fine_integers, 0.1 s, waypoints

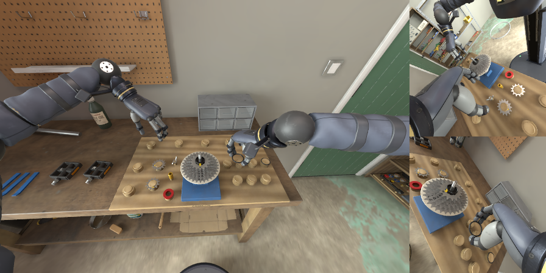R 453 -103 172, 2 1 -100, 82 58 2, 38, tips 15 20 124, 24 72 126, 6 73 125, -9 41 63, -22 39 57. L 503 205 227, 0 -3 -100, 33 94 -3, 70, tips 15 -4 124, 23 -89 125, 6 -89 125, -10 -40 66, -21 -39 59. Base. Camera 135 3 542, 75 3 -66, 3 -100 0
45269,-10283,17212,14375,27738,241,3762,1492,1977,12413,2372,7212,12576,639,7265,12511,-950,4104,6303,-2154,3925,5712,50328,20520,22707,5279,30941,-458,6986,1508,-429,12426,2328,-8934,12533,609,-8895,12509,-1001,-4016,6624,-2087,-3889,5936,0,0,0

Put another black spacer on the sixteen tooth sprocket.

45208,-5284,20646,14415,27850,315,2304,1503,2297,12366,2346,7077,12496,639,7081,12464,-953,4040,6430,-2137,3924,5705,51148,22539,22693,7037,30647,-193,6966,1461,-350,12423,2331,-8874,12536,612,-8911,12489,-1024,-4056,6590,-2142,-3917,6012,1,1,2
